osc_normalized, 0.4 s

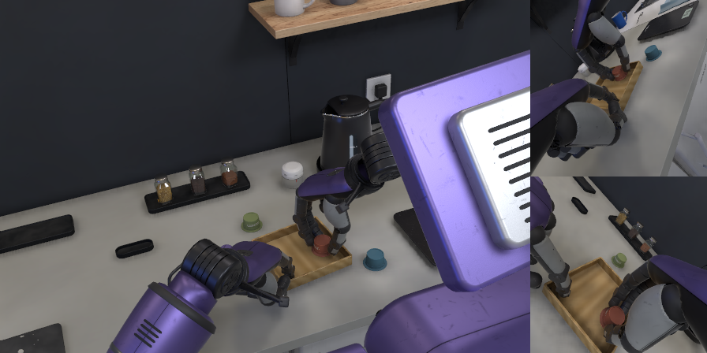R 739 57 41, 0 1 -100, 91 41 0, 34, tips 27 52 217, 41 113 220, 11 112 219, -17 71 107, -37 70 97. L 609 253 8, 7 -5 -100, -80 60 -9, 0, tips 57 -137 165, 50 -192 212, 9 -70 112, -18 -66 102, -39 -66 96. Camera -354 505 1069, 79 -23 -57, -32 -94 -7

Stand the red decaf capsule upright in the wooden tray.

[-0.004, 0.042, 0.222, 0.008, -0.006, 0.114, 0.77, 0.002, 0.011, -0.004, 0.000, -0.010, -0.005, 0.000, 0.000, 0.000, -0.004, 0.006, -0.040, -0.006, 0.012, -0.040, 0.000, 0.000, 0.000, 0.000, 0.000, 0.000, 1.00, 0.000, 0.000, 0.000, 0.000, 0.000, 0.000, 0.000, 0.000, 0.000, 0.000, 0.000, 0.000, 0.000, 0.000, 0.000]
